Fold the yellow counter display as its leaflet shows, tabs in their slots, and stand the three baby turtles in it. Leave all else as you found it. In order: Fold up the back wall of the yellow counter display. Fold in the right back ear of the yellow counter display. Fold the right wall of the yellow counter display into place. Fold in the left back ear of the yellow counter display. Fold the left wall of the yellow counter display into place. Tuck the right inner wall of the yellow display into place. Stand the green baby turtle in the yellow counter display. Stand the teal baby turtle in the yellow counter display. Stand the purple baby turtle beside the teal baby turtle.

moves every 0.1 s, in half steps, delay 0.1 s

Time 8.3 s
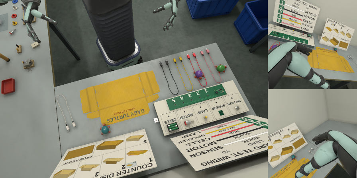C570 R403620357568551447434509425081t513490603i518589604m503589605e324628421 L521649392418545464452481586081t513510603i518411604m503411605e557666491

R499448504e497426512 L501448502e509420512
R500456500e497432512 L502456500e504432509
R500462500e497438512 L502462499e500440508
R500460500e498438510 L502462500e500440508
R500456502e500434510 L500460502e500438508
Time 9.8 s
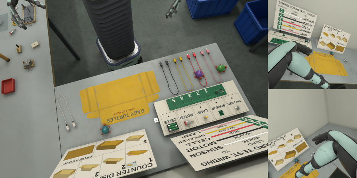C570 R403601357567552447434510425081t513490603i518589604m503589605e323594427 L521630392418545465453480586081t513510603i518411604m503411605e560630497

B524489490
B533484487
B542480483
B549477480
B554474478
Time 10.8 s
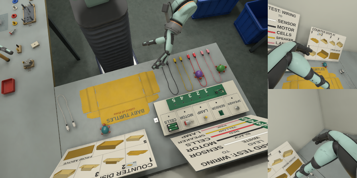C570 R382601309559552439424510435081t513490603i518589604m503589605e313594391 L504630327414545477465480591081t513510603i518411604m503411605e558630430

L502496506 B544479482
B536483485
B527488489
B517492493
B507497497
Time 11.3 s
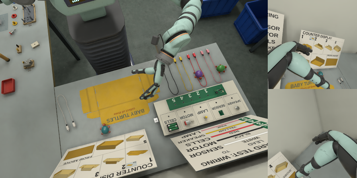C570 R371602289556552435421510440081t513490603i518589604m503589605e307594375 L494630300412545482470480593081t513510603i518411604m503411605e554630398

hold
hold
hold
R498500496
hold
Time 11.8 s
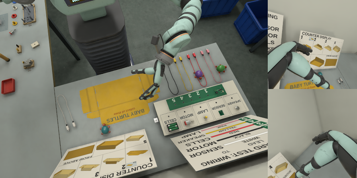C570 R371601290556552435421510440081t513490603i518589604m503589605e306594373 L494630300412545482471480594081t513510603i518411604m503411605e553630395

hold
hold
hold
hold
E502501
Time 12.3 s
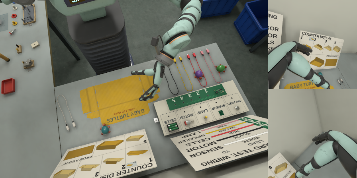C570 R371601289556552435421510440081t513490603i518589604m503589605e306594373 L494630300412545482471480593081t513510603i518411604m503411605e553630395

E517509
E540522
E557532
E555530
hold
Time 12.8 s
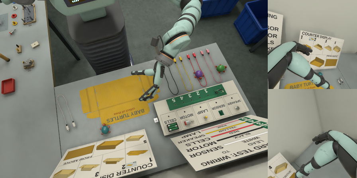C570 R371601289556552435421510440081t513490603i518589604m503589605e306594373 L494630300412545482471480593081t513510603i518411604m503411605e553630395

hold
hold
hold
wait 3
Lt502499500i500499500
Lt523485502i501495498m500495499
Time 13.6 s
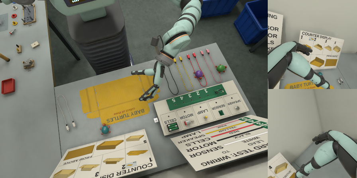C570 R371601289556552435421510440081t513490603i518589604m503589605e306594373 L494630300412545482471480593081t513510603i518411604m503411605e553630395

Lt545460494i502481490m500484497
Lt547436477i504473482m500474491
Lt520425463i504477482m500470484
Lt492440466m500478485
hold
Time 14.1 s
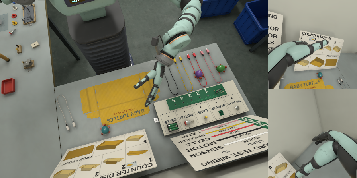C570 R371601289556552435421510440081t513490603i518589604m503589605e306594373 L494630300412545482471480593043t567438577i522384587m503379593e553630395

Lt488487493i500501500
Li499512508m500505504
Lt500501501i498530511m501523512
Lt501502502i497542504m501544511
Li498536496m501545501
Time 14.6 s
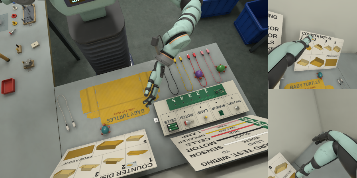C570 R371601289556552435421510440081t513490603i518589604m503589605e306594373 L494630300412545482471480593008t551417565i521404595m504389597e553630395

Lt502503501i499519495m500529496
Li500507497m500512496
Li500502498m500506497
hold
R499498502 Lt501500500
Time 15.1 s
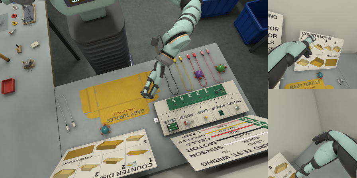C570 R371601289556552435421510440081t513490603i518589604m503589605e306594373 L494630300412545482471480593000t553420567i519432588m504428594e553630395

R496506499
R488524492
R481548486502500501500e492552498
R477574481506498502500e496576493
R479600479505498504500e502596494
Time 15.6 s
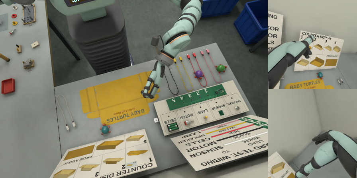C570 R368610286556553436421510440081t513490603i518589604m503589605e306600373 L494630300412545482471480593000t554420567i519432588m504429594e553630395

R487624481507496506500e509618498
R503644490508492509500e519630506
R527664502508488509500e534640512
R555670518507484510500e553646520
R585668536507480512500e572646525
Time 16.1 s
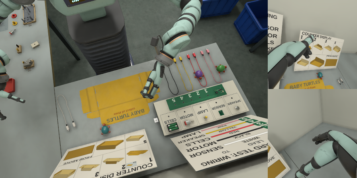C570 R369650283557561445425510434081t513490603i518589604m503590605e309633374 L494630300412545482471480593000t554420567i519432588m504429594e553630395

R614656550505476512500e589638532
R640634564503472511500e601624538
R656604573500470508500e608604542
R662572579496468507500e610584543
R657542577492470506500e607566542
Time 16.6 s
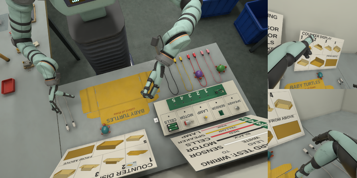C570 R406688299562569461444504418081t513490603i518589604m503590605e334668384 L494630300412545482471480593000t554420567i519432588m504429594e553630395

R644516571489474503500e598548537
R623498563489478501500e584534533
R596488551492482500500e567522526
R566488538494486500500e545512517
R535490523496492499500e524506509
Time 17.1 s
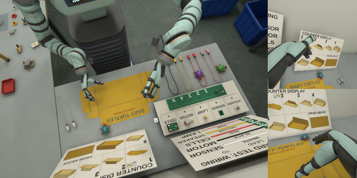C570 R440690316567568469462495408081t513490603i518589604m503590605e360681394 L495630300412544482471480593000t554420567i519432588m504429594e553630395

R510494507
R499496502
hold
R498498501
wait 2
R498496501
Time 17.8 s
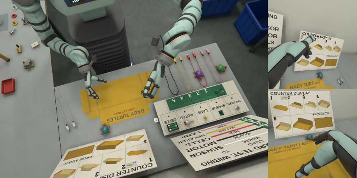C570 R443689318568567470464494407081t513490603i518589604m503590605e364682395 L494630300412545482471480593000t554420567i519432588m504429594e553630395

hold
R497496503
hold
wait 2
R498502499498500499500 L489522495498502485500
R498508499 L483548487496504470500
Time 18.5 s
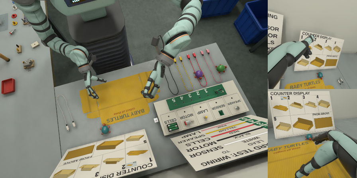C570 R443689318568567470464494407081t513490603i518589604m503590605e363682395 L494630300412545482471480593000t554420567i519432588m504429594e553630395

R498512501 L480556484496506465500
R498512501 L480558484496506465500
R498510501 L480558484496504465500
R498510501 L479556486496504465500
R499510502 L479556486498504466500
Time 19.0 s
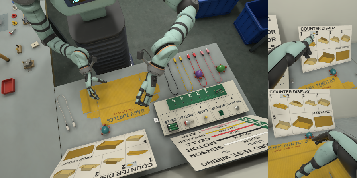C570 R443693318568567469464493407081t513490603i518589604m503590605e363682396 L490646295429568484471493595000t554420567i519432588m504430594e548632389

R499510502 L480556484498504466500
R498510501 L480556484496504465500
R498510501 L479558486496504465500
R499512502 L477558485496506465500
R499510502 L479558486496506465500
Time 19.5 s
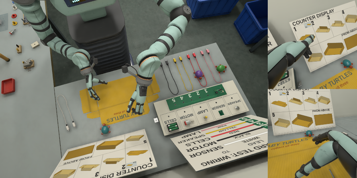C570 R443696318568567469464493407081t513490603i518589604m503590605e362682396 L486664290454587484475505597000t554420567i519432588m504430594e540636383

R499510502 L479558486495504467500
R498512501 L479558486495504467500
R499510502e494498492 L479558486496504465500
R499510502e494498492 L479560486496504465500
R500510500e499498498 L481572486495504467500
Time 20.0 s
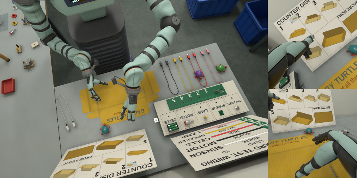C570 R443700318568567469464493407081t513490603i518589604m503590605e362682396 L481682286483597482484515597000t554420567i519432588m504430594e529642377

R499510502 L484582489496504472500
R499510502 L489588495496502484500
R499510502 L496588501498502493500
R501504502 L499554502
R501500502 L499516502
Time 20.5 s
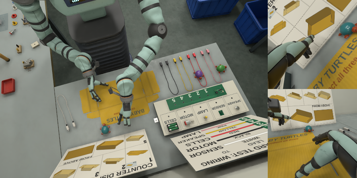C570 R443704318568567469464493407081t513490603i518589604m503590605e361681397 L478705283503598479491521597000t554420567i519432588m504430594e516649375

hold
hold
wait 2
L501496502
R501496502 L501494504
hold
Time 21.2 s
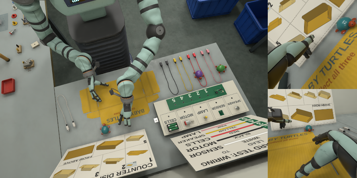C570 R443704318568567469464493407081t513490603i518589604m503590605e362681397 L478707283502598479491521597000t554420567i519432588m504430594e515650375

hold
hold
R512512510 L511500512
R522528519500498500500 L522504519
R514526515 L516502515
R505518506
